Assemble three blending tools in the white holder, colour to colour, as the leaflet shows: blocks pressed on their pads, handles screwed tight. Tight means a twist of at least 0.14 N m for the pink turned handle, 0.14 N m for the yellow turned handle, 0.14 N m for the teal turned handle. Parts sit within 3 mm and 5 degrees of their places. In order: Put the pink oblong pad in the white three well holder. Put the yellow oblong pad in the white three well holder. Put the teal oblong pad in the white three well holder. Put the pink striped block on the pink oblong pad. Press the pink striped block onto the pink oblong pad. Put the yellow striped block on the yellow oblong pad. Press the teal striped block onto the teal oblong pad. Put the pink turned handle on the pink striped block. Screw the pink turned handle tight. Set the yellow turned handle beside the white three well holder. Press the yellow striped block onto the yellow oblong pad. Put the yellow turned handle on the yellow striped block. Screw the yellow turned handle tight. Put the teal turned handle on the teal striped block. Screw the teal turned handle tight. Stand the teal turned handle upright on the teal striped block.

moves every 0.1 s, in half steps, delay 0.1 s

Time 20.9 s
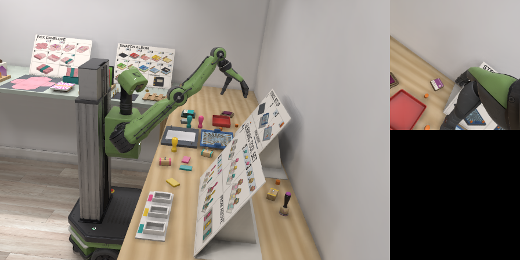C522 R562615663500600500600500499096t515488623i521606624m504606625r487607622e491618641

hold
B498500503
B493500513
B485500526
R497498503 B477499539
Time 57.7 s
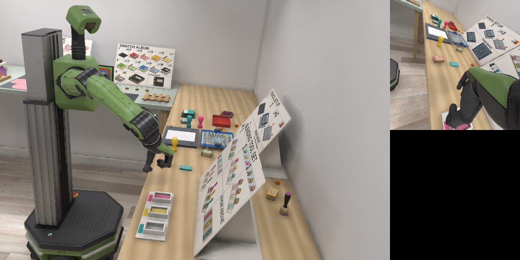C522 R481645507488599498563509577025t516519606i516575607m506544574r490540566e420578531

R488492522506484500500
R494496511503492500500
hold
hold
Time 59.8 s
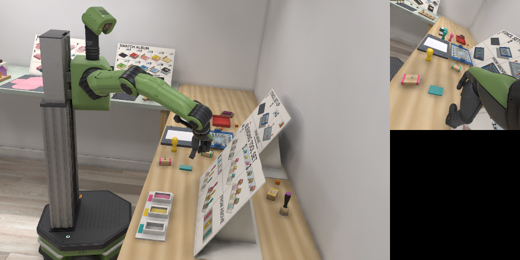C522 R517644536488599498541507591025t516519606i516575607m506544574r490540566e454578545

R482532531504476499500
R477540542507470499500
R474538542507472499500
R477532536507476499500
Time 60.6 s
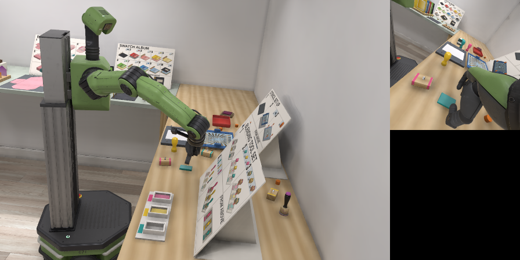C522 R510655548490599502513500599025t516519606i516575607m506544574r490540566e454578545

hold
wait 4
R499500499
hold
hold
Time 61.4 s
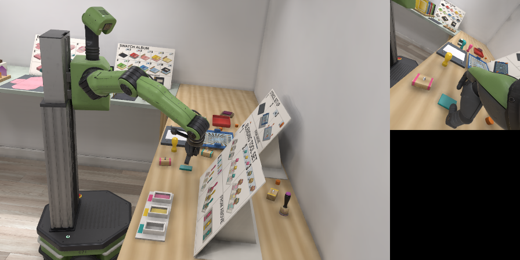C522 R509656548490599502512499599025t516519606i516575607m506544574r490540566e454578545

hold
R499514501500498497500
R496530504499498496500
R496538504500500494500
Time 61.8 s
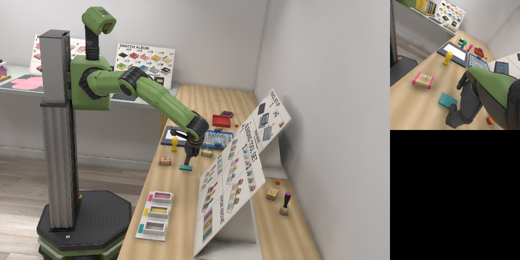C522 R509658548491600502512499599025t516519606i516575607m506544574r490540566e454579545

R497536503499500493500
R497530500
R497524500499500496500
R497516500
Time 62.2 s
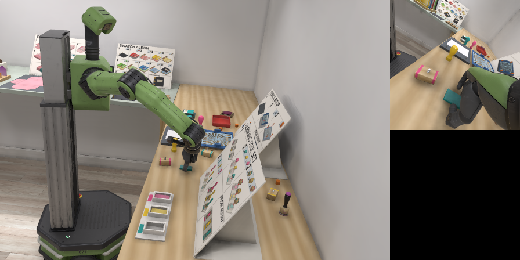C522 R508665549495600501512500599025t516519606i516575607m506544574r490540566e453581543

R497510500
R500506500499500499500
hold
hold
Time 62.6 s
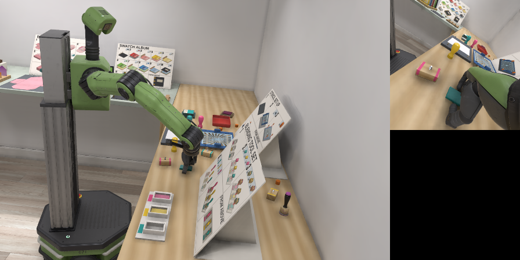C522 R508667549496600500512500599025t516519606i516575607m506544574r490540566e453581543

Rt500503500i500496500
Rt500504500
Ri500495500
Ri501495500
Ri501495500
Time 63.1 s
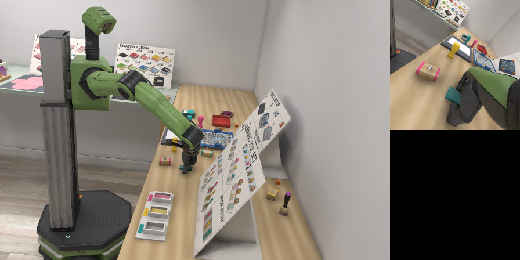C522 R508667548496600500512500599019t516523606i517570607m506544574r490540566e453581543

Rt501503500i501495500
Ri500495500
Rt501500500i500499500
Rt500502499i500498498m500500498r500500498
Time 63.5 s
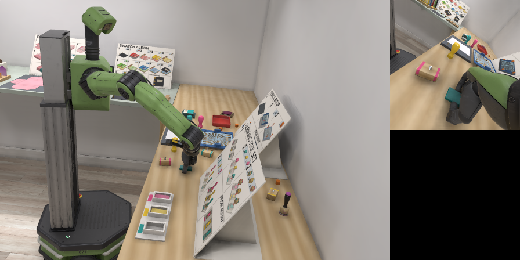C522 R508667549496600500512500599015t517524606i517566608m506544574r490540566e453581543

Rt500503499i501497498m500500497r500500497
Rt500504499i501496499m500500497
Rm500500497r500500497
R499498501i500495499m500500497r500500497
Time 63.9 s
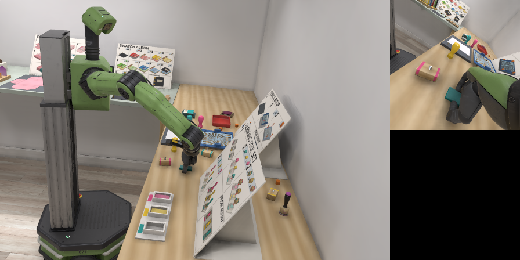C522 R508667548496600500512500599014t517525606i518566608m506544571r490540563e453581543

Rm500500497
Rt499502499m500500497r500500497
R500500500500500500500
Ri501495498m500500497r500501498
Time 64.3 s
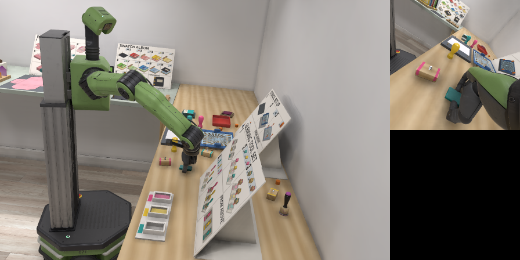C522 R508666549496600500512500599014t517526607i517567608m506544568r490540560e453581543

R500498500
R500488500500500503500
R500476500503500506500m500501499r500501499
R504460501501500507500
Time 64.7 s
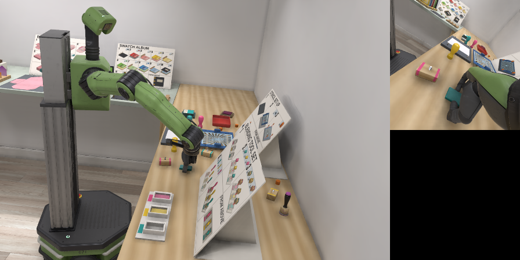C522 R508666548495600501512500599014t517526607i517567608m506544565r490541558e453581543

R508448500501500507500
R520440500499502504500
R527438502496504499500
R527450502
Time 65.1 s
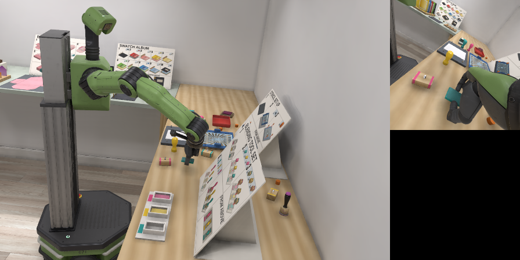C522 R510656548491600501512500599015t517526607i517567608m506545565r490542557e454578545

R518466502497502497500e504486510
R510482499e501486504
R503492500499500499500
hold
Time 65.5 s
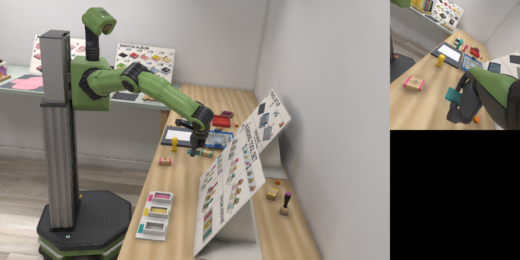C522 R514648549493600499514502599015t517526607i517567608m506545565r490542557e455575547

hold
hold
hold
hold
R501500501
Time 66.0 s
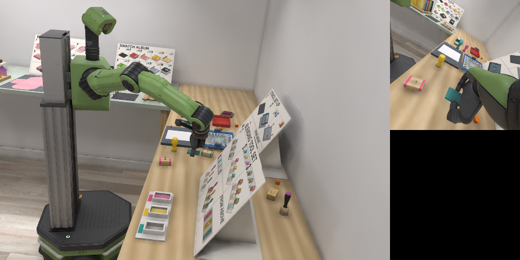C522 R514648549493600499514502599015t517526607i517567608m506545565r490542557e455575547

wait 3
B501500497
B505500487
B510500473
R500500497 B515499460
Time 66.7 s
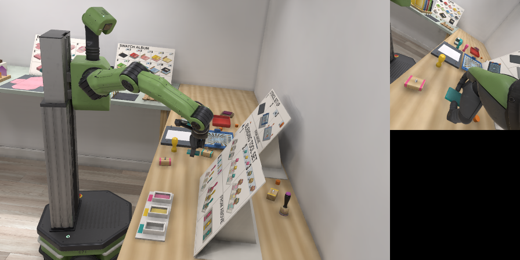C522 R514648547493600499515502599015t517526607i517567608m506545565r490542557e455575546

B520499448
B524499439
B526498432
R501500499500502500500 B528498426
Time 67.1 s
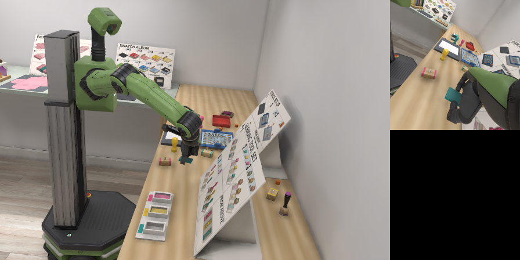C522 R506648528493600500529502596015t517526607i517567608m506545565r490542557e447575536

R497500497 B529498424
R499500499 B528498426
B527498429
B524498435
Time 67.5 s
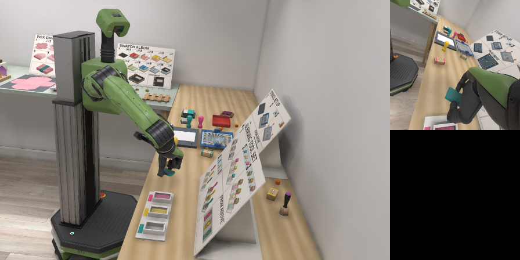C522 R489648503493600502550502586015t517526607i517567608m506545565r490542557e433575524

B521499443
B517499455
B512499467
R503500503 B507500480
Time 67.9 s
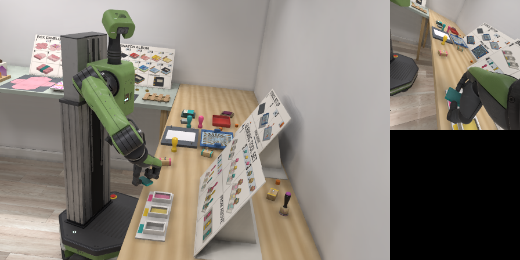C522 R473648487494600503564502577015t517526607i517567608m506545565r490542557e422575517

hold
R503498503499498501500
hold
hold
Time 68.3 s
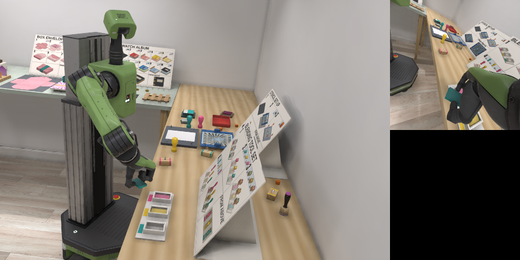C522 R470648484493600503566503575015t517526607i517567608m506545565r490542557e420575516

hold
R502500493497504494500 B500500500
R503502483493508487500
R508502470486512480500
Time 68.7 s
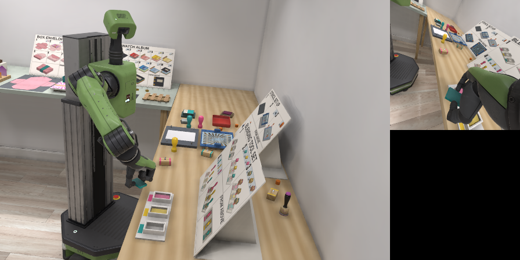C522 R470648484495600502567502574015t517526607i517567608m506545565r490542557e419575516

R512502461484516474500
R515498455479520470500
R514498451478522468500
R514496448478524468500
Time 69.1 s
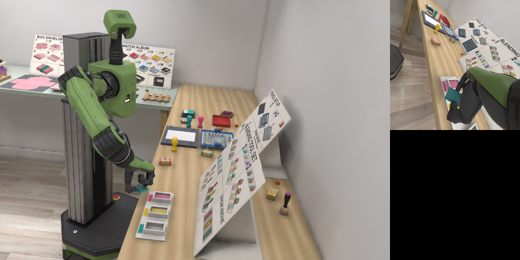C522 R473648476511599490575498567015t517526607i517567608m506545565r490542557e411576514

R511496448478526468500
R511494448479526470500
R509492449478526471500
R508488451479528473500
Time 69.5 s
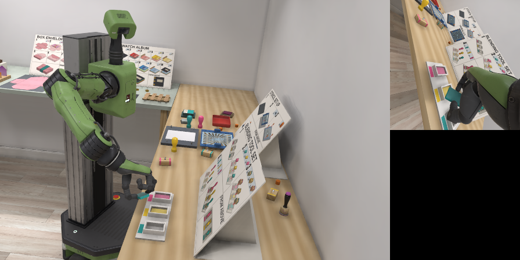C522 R476647464529591472584489553015t517526607i517567608m506545565r490542557e400579513

R505486451481530471500
R504484452482530473500
R501484455482532473500
R501482458484532474500
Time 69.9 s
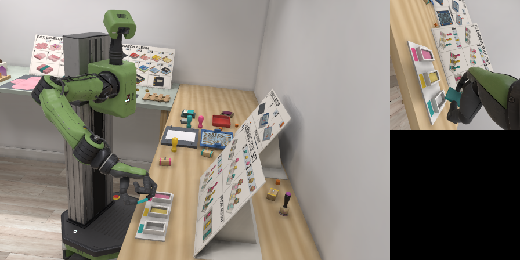C522 R478643452539578451591477535015t517526607i517567608m506545565r490542557e388588513

R498482460485534476500
R495482463486536477500
R492486466488536476500
R491486470489536477500
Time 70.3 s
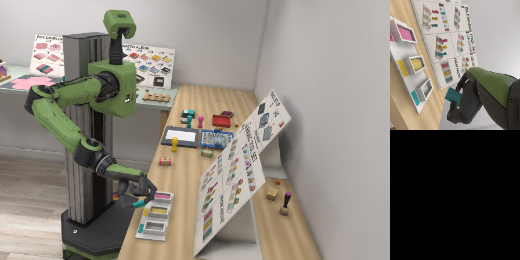C522 R477640444537567436592465517015t517526607i517566608m506545565r490542557e383595513

R491488476492536477500
R490488481495538480500
R490492487498540480500
R490494493499542482500
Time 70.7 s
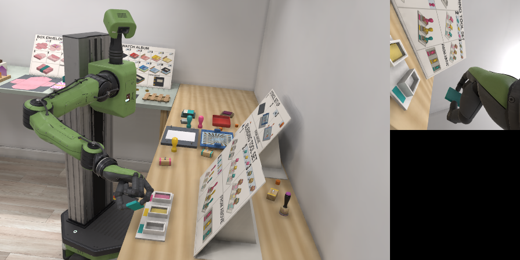C522 R475637438528558423587451495015t517526607i517566608m506545565r490542557e379607514

R492496500503542483500
R493498510507542485500
R494498520512540486500
R495500530516540488500
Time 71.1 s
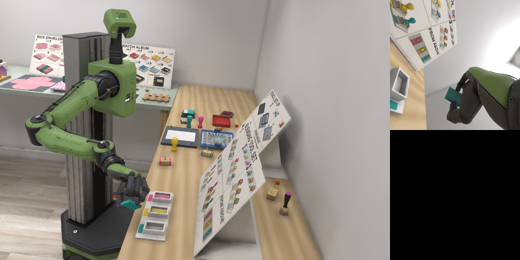C522 R472636438511558419575441469015t517526607i517566608m506545565r490542557e381623516

R498500538520538489500
R503502552523536492500
R507502565527532493500
R510502577530528494500
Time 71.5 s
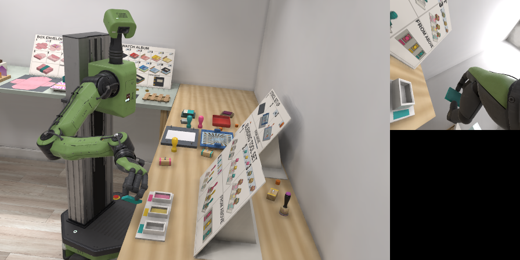C522 R472637446496568427558442442015t517526607i517566608m506545565r490542557e391636518

R511502584533524494500
R514498589537522495500
R517498584540520495500
R523498553538520491500
